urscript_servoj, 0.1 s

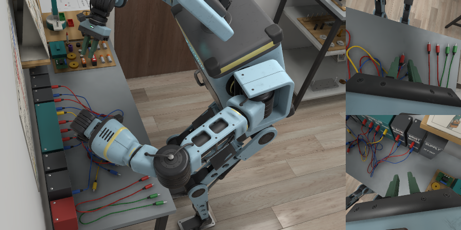R joints 113 74 -83 126 84 -63 11, 482 -274 184, 38 33 -86, 66 -75 1, 23. L joints 103 26 -87 82 102 -102 -121, 460 134 60, -50 1 -87, -1 100 1, 23. Torso joints 386. Base. Camera 668 898 1110, -32 -62 -72, -94 33 13
servoj([1.9738, 1.2924, -1.4420, 2.1927, 1.4647, -1.0994, 0.1940]) # right
rq_move(201) # right
servoj([1.7985, 0.4519, -1.5120, 1.4303, 1.7717, -1.7721, -2.1191]) # left
rq_move(201) # left
set_torso([0.386])
set_base([0.000, 0.000, 0.0000])

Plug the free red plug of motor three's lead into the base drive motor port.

servoj([1.9739, 1.2928, -1.4418, 2.1937, 1.4645, -1.0997, 0.1947]) # right
servoj([1.7981, 0.4690, -1.5148, 1.4794, 1.7383, -1.7439, -2.1024]) # left
